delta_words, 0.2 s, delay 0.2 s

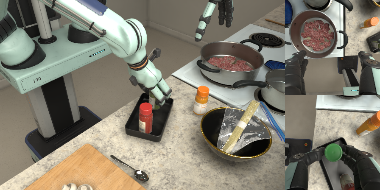R 45 531 661, 30 90 31, 71 1 -71, 34, tips 0 -30 176, 15 26 178, -15 26 178. L 263 379 864, 0 100 0, -70 0 -72, 152, tips 0 92 177, 15 -91 178, -15 -91 178. Camera 597, 0 63 78, 100 -1 0

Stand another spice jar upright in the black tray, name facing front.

R down 2 tipaway 0 close 15t500507498i500495498m500494498 L right 0
